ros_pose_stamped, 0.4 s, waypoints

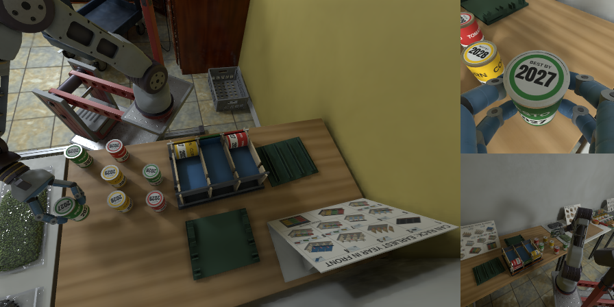R 380 -537 892, 81 -16 -56, -19 -98 0, 43, tips 19 -29 146, 18 30 146, -18 31 146, -18 -31 146. Base. Camera 791 -529 1561, -6 47 -88, 93 34 12
pose: {position: {x: 0.3797, y: -0.5374, z: 0.8925}, orientation: {x: 0.879, y: -0.084, z: 0.466, w: 0.045}}
gripper: {position: 0.0432}
thumb: {thumb_x: 0.0187, thumb_y: -0.0293, thumb_z: 0.1464}
index: {index_x: 0.0184, index_y: 0.0299, index_z: 0.1462}
middle: {middle_x: -0.0184, middle_y: 0.0310, middle_z: 0.1464}
ring: {ring_x: -0.0184, ring_y: -0.0307, ring_z: 0.1462}
base: {forward: 0.0000, left: 0.0000, turn_left: 0.000}

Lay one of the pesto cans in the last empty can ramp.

pose: {position: {x: 0.4195, y: -0.4903, z: 0.9603}, orientation: {x: 0.929, y: -0.021, z: 0.364, w: 0.067}}
gripper: {position: 0.0280}
thumb: {thumb_x: 0.0186, thumb_y: -0.0156, thumb_z: 0.1427}
index: {index_x: 0.0184, index_y: 0.0119, index_z: 0.1412}
middle: {middle_x: -0.0184, middle_y: 0.0110, middle_z: 0.1414}
ring: {ring_x: -0.0184, ring_y: -0.0118, ring_z: 0.1412}
